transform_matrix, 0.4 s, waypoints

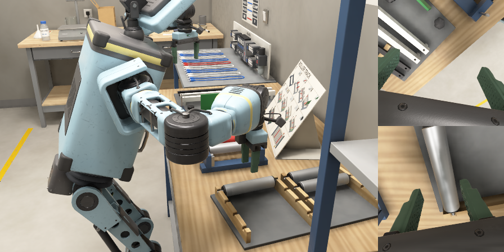R 346 -399 114, -1 0 -100, 0 -100 0, 52. L 369 328 264, 0 0 -100, -93 -36 0, 110. Base. Camera -108 -1299 682, 26 88 -41, 96 -29 -2
right matrix: 1.000 0.003 -0.006 0.346 0.003 -1.000 0.001 -0.399 -0.006 -0.001 -1.000 0.114; gripper: 0.052
left matrix: 0.363 -0.932 0.001 0.369 -0.932 -0.363 -0.002 0.328 0.002 0.000 -1.000 0.264; gripper: 0.110
base: 0.000 0.000 0.000

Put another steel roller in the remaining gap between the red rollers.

right matrix: 1.000 0.002 -0.004 0.344 0.002 -1.000 -0.003 -0.403 -0.004 0.003 -1.000 0.040
left matrix: 0.363 -0.932 0.000 0.370 -0.932 -0.363 -0.002 0.328 0.002 0.000 -1.000 0.264
